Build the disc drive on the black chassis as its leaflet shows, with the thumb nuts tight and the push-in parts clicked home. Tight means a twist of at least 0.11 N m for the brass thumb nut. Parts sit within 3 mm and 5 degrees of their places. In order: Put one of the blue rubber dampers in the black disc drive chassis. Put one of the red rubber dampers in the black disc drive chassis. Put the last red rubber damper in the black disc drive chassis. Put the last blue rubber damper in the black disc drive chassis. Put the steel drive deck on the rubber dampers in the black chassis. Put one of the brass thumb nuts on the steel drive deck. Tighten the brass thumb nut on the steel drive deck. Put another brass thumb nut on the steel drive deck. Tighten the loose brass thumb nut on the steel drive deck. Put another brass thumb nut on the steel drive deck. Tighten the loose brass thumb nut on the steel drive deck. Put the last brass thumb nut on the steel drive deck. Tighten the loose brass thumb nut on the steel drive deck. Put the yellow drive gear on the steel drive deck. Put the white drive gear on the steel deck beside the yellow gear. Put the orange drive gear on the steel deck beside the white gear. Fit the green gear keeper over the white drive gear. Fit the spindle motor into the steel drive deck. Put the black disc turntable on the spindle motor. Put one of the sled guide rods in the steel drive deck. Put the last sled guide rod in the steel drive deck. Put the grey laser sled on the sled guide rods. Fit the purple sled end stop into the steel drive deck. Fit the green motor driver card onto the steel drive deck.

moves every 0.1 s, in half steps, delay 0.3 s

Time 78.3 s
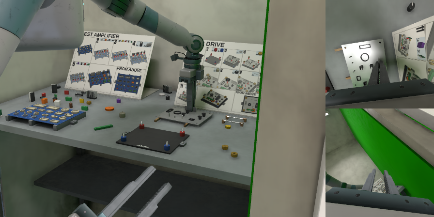C519 R501579405564454561569569479030e437547311 L531620619500600500549500587003e461512593

L498490498
L498482498
L498466498
L498452498
L498442498
L498434496
L497434492e484462517
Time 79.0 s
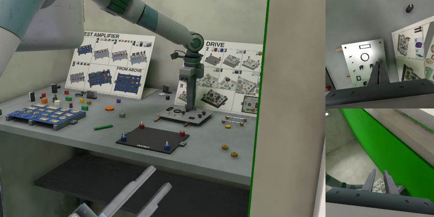C519 R501579405564454561569569479030e437547311 L531617619500600500549500587003e460511594

L493436485e480460518
L487448467
L479458448500498500500
L469474425
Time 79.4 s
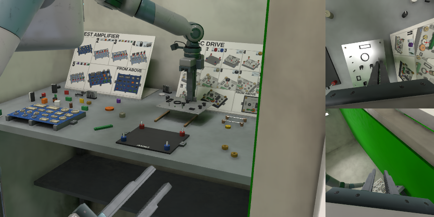C519 R501579405564454561569569479030e437547311 L531608618500600500549500587003e456506596

L460484408500496502500
L455492396
L454496389498496502500
L452496387
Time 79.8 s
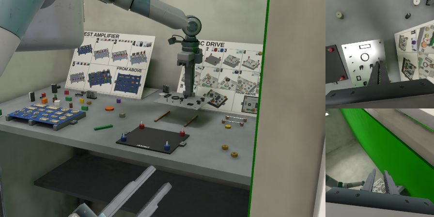C519 R501579405564454561569569479030e437547311 L527602609500600501548499588003e449500600

L452498385498496500500
L450496387
L450498387498496500500
L452496387e488500501
